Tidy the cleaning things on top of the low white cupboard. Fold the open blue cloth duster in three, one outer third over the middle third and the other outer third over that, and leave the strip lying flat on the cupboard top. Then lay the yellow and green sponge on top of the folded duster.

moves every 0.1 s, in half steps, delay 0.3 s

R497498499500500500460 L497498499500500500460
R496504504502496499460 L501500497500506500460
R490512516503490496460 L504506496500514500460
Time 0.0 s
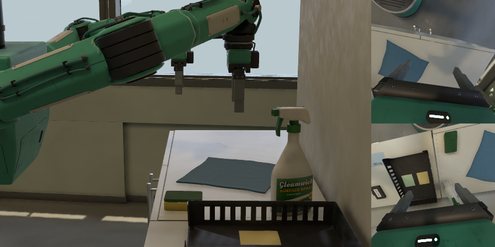C513 R529568592500600500503500600110e475528517 L495585733501600500503500600110e412546772

R487520527504484494460 L509512496499524498460
R482526536504480494461 L511516495499532498472
R479532542505478493500 L513518496499536498500e514504497
R479534544505476493500 L515520495499536498500e516502496
R479532544505476493500 L514520493497536499500e518500496
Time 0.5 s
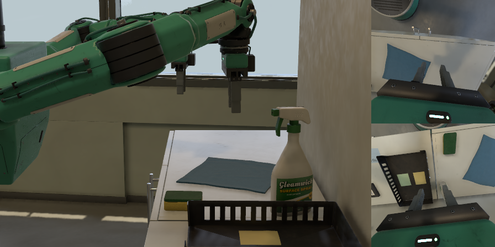C513 R527572596503600502494498600038e476529517 L497587733501600499516500599030e413546771

R479530544505476493500 L514518493497538499500
R478532545505476493500 L513520494499538498500
R479532544504476491500 L513520494500536500500
R478532545505476493500 L515520495499536498500
R478534545505476493500e510516520 L515520495499536498500
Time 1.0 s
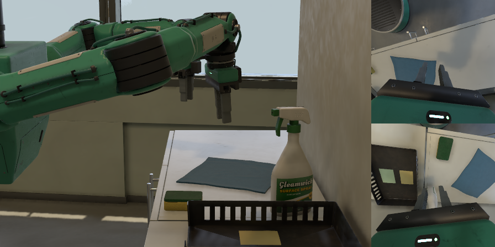C513 R522581609508599507472495596030e479534519 L502593732501600497549502587030e416547771

R478534545507476492500 L515520495499536498500
R478532545507476492500 L513520494497536499500
R479534547505478493500 L514520493497536499500e519492493
R479534547504478491500 L515522495499536498500e522492491
R479534547505476493500 L515522495499536498500e519496493
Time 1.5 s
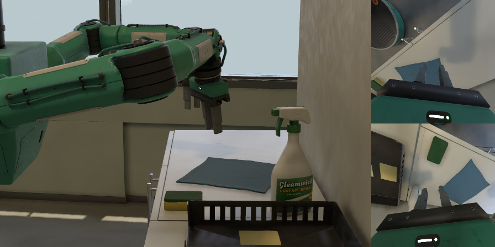C513 R517590621513598515451493587030e481538524 L506599731501600496575502566030e420547770

R478534545505476493500 L513522494499536498500e521508494
R477536547505476493500 L515522495499536498500e520510495
R475536548505476493500 L515522495499536498500
R477536547505476493500 L514524493499538498500
R477538547505476493500 L514524493499538498500
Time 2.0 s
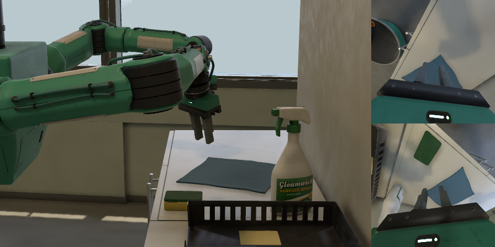C513 R511600634516596522433494574030e484544530 L510606730500600495593502537030e424547768

R476540550504476491500 L515526495499536498500
R475540553506478490500e507524537 L515526495497536499500
R475540553507478492500 L517528494497536499500
R474542551505478493500 L517530494499536498500
R475544548504480494500 L519534493499536498500
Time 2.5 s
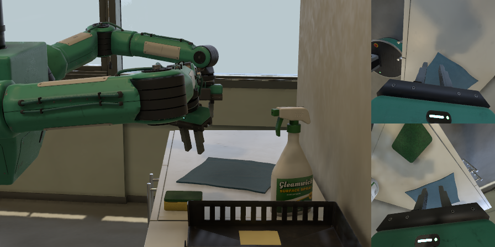C513 R505611648517594530418497557030e486552538 L515613729499600494600501503030e429548766

R473544549504482494500 L519536493499536498500
R477540543504486496500 L517540494499530498500e532502484
R484532530504492498500 L517538494500522500500e532506484
R490518516502496499500 L511526495500512500500e523506488
L503512496
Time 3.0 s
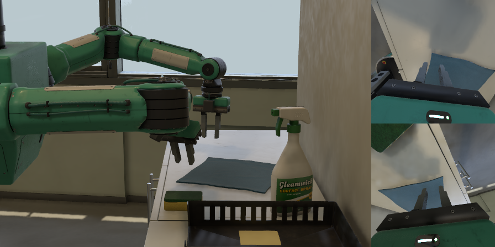C513 R499623662516592537409500541030e488560548 L521623727498600493595500469030e436550764

hold
hold
R499498498
hold
hold
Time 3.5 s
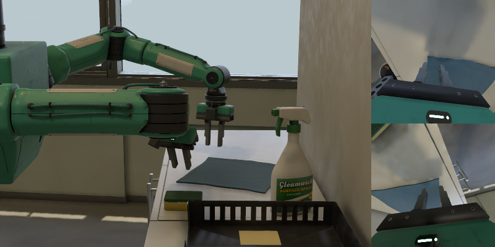C513 R497627665515591538408500538030e488563552 L523628727497600493593500462030e440550762

R496496497 L496494497
hold
hold
hold
R504514512 L497514495
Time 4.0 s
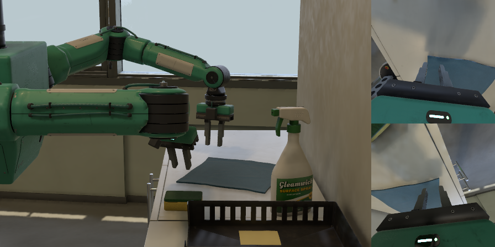C513 R497627665515591538408500538030e488563552 L523628727497600493593500462030e440550762

R509530522 L496530493502502499500
R511544526 L496542493
R509546522e497524535 L495544494
R504538513499500498500e497518526 L496534496e511510495
R501522506 L496520497e509504496
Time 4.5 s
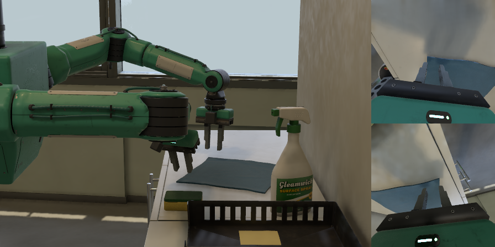C513 R499631668515591538408500538030e487565555 L522632726497600494592500461030e440551762

R499510498 L498506496e507502496
Le505504497
L499500498
hold
R501500497500500500490 L501500497500500500490
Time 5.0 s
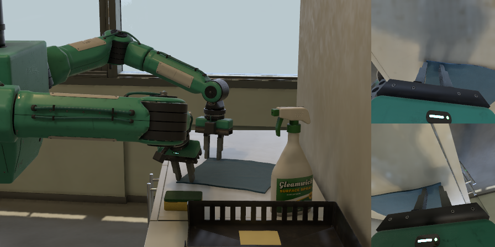C513 R500638671516591538407500538030e487569560 L522639725497600494592500461030e442553761

R508500494500500500490 L508500494500500500490
R515502490500500500490 L516500492500500500490
R513502491500500500490 L513500494
R504500496500500500495
R499500498498500501495 L499500498500500500490
L497500499500500500490
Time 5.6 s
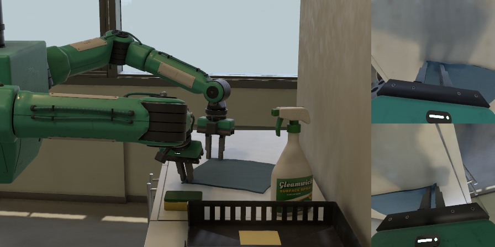C513 R502639671516591538407501538010e487570559 L524639724497600494592500461030e444554760

L497500499500500500494
L497500499500500500495
R497502499500500500490
hold
hold
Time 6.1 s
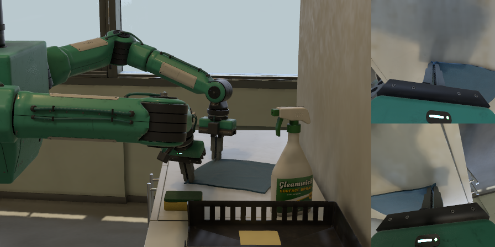C513 R503638670516591537407500538005e487569559 L525639724498600494592500461005e444554759

R498502496 L497500499500500500490
hold
R496500497 L496498500
R487496497 L487494500
R479490497 L478488500
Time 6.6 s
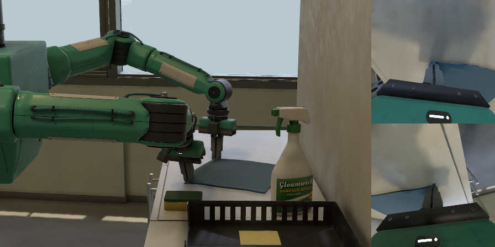C513 R503638670516591538407500538003e487570559 L525639724498600494592500461004e444554760

R473484500 L474482502
R475480499 L478478500
R489472496503500505500 L491472496503500505500e506488495
R510466493504500509500 L511464490504500509500e529482481
R527464487505500511500 L529464486505500511500e545478469
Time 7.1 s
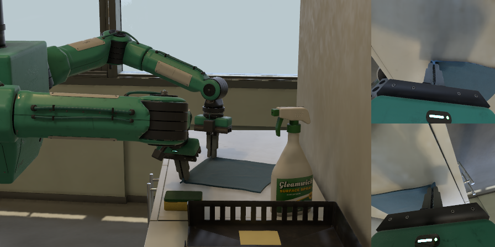C513 R499636670516592537407500538003e487568558 L521637724498600494592500461004e441553762

R536470482505500511500 L538470483505500511500
R541480479505500511500 L544480480505500511500
R544490480504500509500 L546490479504500509500
R542504481504502509500e499516489 L544504480504500509500
R537514484505502511500 L539514480504500509500
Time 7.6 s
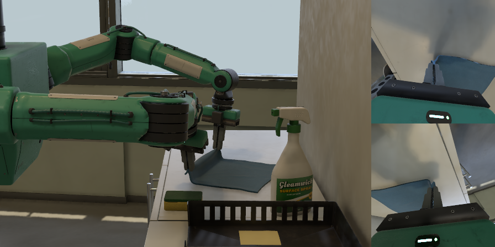C513 R504629668508591541408491538003e487568554 L527629721489599497592509461004e448549757

R527524487505500511500 L530524485504500509500
R519528488504500509500 L520526490504500509500
R508518494503500505500 L509516496
R501504497 L501504497
hold
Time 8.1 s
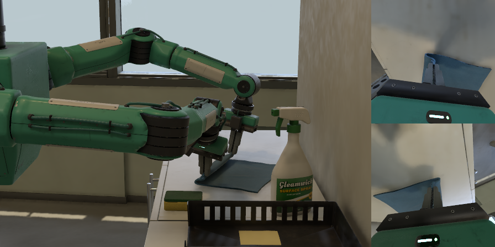C513 R514632664499590544409481537003e487573551 L537632717480598501591519462004e462551745

L497496499501500502500
hold
hold
R506498495 L501498497
R513498491 L504498496
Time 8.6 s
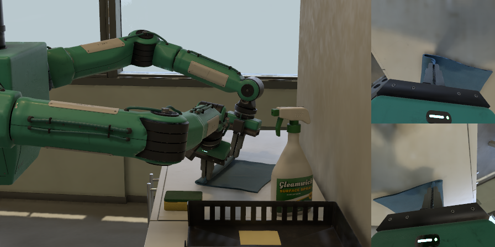C513 R515634663498589545410479537003e487576550 L538634717478598501590521462004e465552742

R512498492 L504498496
R503498496500500500537 L501498497500500500536
hold
L497496499
hold
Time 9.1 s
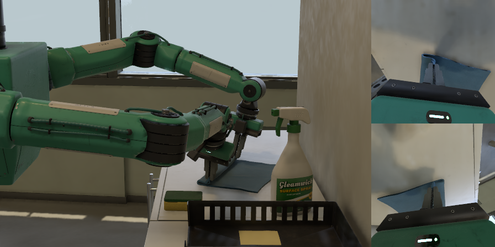C513 R517634662498589545410479537003e487576550 L539634716478598501590521462004e466552741

R499498498
hold
hold
hold
hold
hold
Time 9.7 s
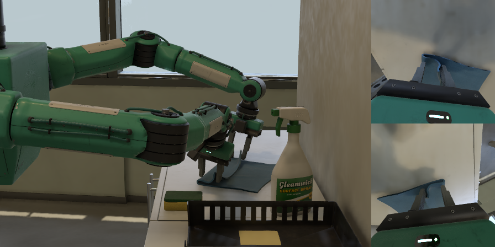C513 R517634663498589545410479537040e487576550 L539634716478598501590521462040e466553741

R497496499
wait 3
R506472495 L506472495e506490490
R517450489 L516450492e513478480
R538448478490500498500 L534446483500500496500
R559464470481500498500 L548462476499500494500
R572476469474498497500e500462554 L563476475497500490500
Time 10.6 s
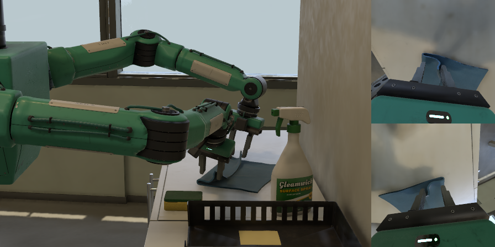C513 R518630662498589545410479537040e487575550 L541631716478598501590521462040e466552741

R571492467469498496490e498464564 L569488472495500485490
R564500468468498494500e496470572 L572496469494502483500
R558504469468498494500 L570502470494502483500
R550498475473498496500 L563498473494500483500e530514453
R535502480478500496500 L545502482496500487500
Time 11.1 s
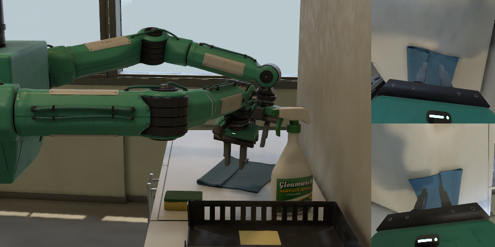C513 R535624655500597525409490539030e487565559 L556624710487599498592512462030e473549731

R518500487487500497500 L524500490496500491500
R504500494495500498500 L506500495498500496500
hold
hold
hold
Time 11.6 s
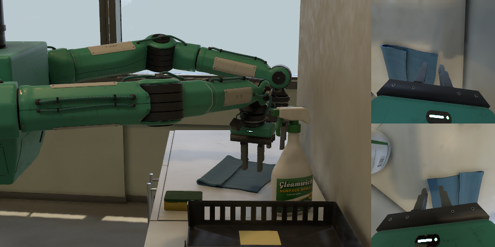C513 R545625650502600507408499540030e485562574 L569624706497600493592500461030e479553723

hold
R498520501 L493520499
R498542505 L489542501
R497558508 L487556502
R499558507 L489556501
R497546504 L493544499
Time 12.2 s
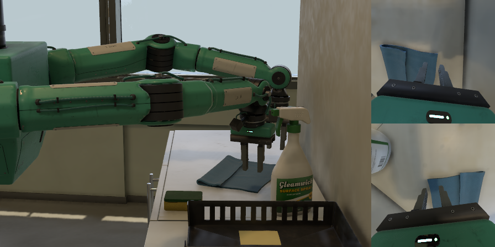C513 R545626650503600506408500540030e485562575 L569626705498600494592500461030e479554723

R496528500 L495528498
R496512497
R496502497502500499490 L496504500500500500490
R487504502500500500490 L488504504500500500490
R479504504500500500490 L481504507500500500490
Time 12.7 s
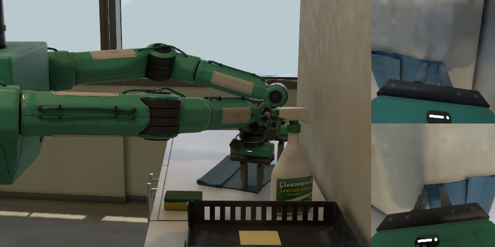C513 R545639652503600506408500540030e483571579 L567639706498600494592500461030e479561724

R482502504500500500490 L483504506501500502490e496498504
R491504500501500502490 L490504503501500502494e500498496
R497504499501500502495 L496504500500500500495
hold
hold
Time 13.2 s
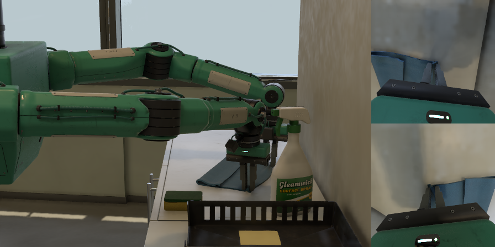C513 R543639653503600507408500540011e484570577 L565639707498600494592500461010e477560726

hold
L496504500501500502490
R496504497500498500490
hold
R496504497500500500500
